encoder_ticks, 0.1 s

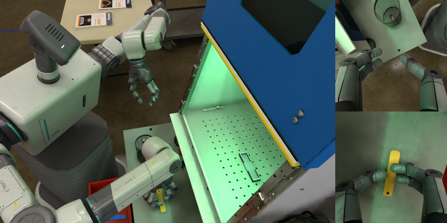R joints 108 19 -91 89 -109 96 10, 603 -28 757, 22 -22 -95, -51 -86 8, 9, tips 0 -15 129, 12 7 130, -12 14 130. L joints -4 100 57 143 -67 86 -106, 372 213 954, 26 -15 -95, -95 -21 -22, 34, tips 0 26 146, 12 -25 146, -12 -25 147. Torso joints 95. Camera 816 -326 1625, -37 58 -73, 84 54 0
3273,2262,1010,3066,811,3139,2165,9,0,-15,129,12,7,130,-12,14,130,2007,3190,2694,3673,1282,3030,838,34,0,26,146,12,-25,146,-12,-25,147,95

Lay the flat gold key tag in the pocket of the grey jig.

3280,2262,1014,3069,815,3145,2165,4,0,-12,127,12,6,129,-12,12,129,2008,3190,2694,3673,1282,3031,839,34,0,26,146,12,-25,146,-12,-25,146,95
